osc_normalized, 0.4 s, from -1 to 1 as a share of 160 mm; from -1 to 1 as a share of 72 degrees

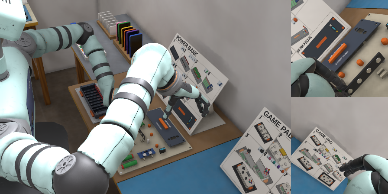R 478 -223 488, 0 0 -100, 100 0 0, 81, tips 13 -10 103, 18 89 104, 3 89 105. L 453 216 42, 0 0 -100, -98 -21 0, 0, tips 13 -33 104, 18 -43 105, 1 -43 105. Base. Camera 217 -818 1064, 20 75 -63, 97 -24 2

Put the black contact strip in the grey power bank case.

[-0.003, 0.003, 0.002, 0.000, 0.000, 0.000, -1.00, 0.000, 0.000, 0.000, 0.000, 0.000, 0.000, 0.000, 0.000, 0.000, -0.345, 0.482, 0.127, 0.000, 0.000, 0.000, 0.99, 0.000, 0.000, 0.000, 0.000, 0.000, 0.000, 0.000, 0.000, 0.000, 0.000, 0.000, 0.000]
